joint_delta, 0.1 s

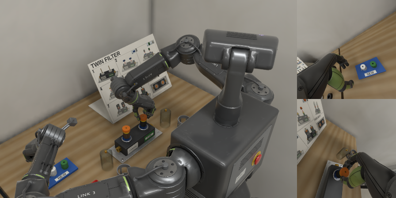R joints 99 13 -117 84 -81 103 -5, 460 -132 945, 0 0 -100, -30 -95 0, 25, tips 16 26 124, 24 66 126, 7 66 125, -10 43 56, -22 42 51. L joints 87 63 -94 108 53 -64 65, 527 305 971, 0 0 -100, -99 -17 0, 47, tips 15 -16 124, 24 -78 125, 6 -77 125, -10 -40 66, -22 -39 60. Torso joints 454. Base. Camera -261 610 1862, 53 -57 -62, -73 -69 1

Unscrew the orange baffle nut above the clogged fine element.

R535523471635365435349485t500515496i498491498m500493497r500500500l501499500 L499499499499499501501501t500500500i500500500m500500500r500500501l501500500 T501 B500500500
